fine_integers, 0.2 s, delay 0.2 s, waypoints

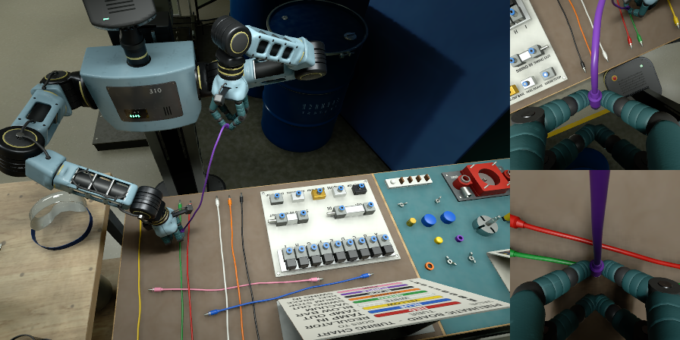R 445 35 888, -3 14 -99, 98 20 0, 5, tips 19 -9 130, 19 12 130, -19 5 130, -19 -5 130. L 293 239 1210, 14 -7 -99, -43 -90 0, 5, tips 19 11 130, 19 -11 131, -19 -5 130, -19 5 129. Base. Camera 856 201 1786, -56 11 -82, 16 99 3
44462,3527,88834,-19198,-23414,-1361,498,1858,-917,12966,1857,1201,13018,-1857,477,12976,-1857,-471,12979,29288,23870,120953,30195,-6764,2323,495,1854,1061,12981,1857,-1055,13073,-1857,-489,12982,-1857,472,12943,0,0,0

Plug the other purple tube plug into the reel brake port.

44767,2982,93985,-19199,-23414,-1361,0,1858,1284,11656,1857,-2161,10844,-1857,-2565,10621,-1857,2574,10621,31512,22555,120603,30243,-6651,2292,0,1856,-1149,11775,1857,2543,10476,-1857,2582,10695,-1857,-2540,10708,-4,-33,0
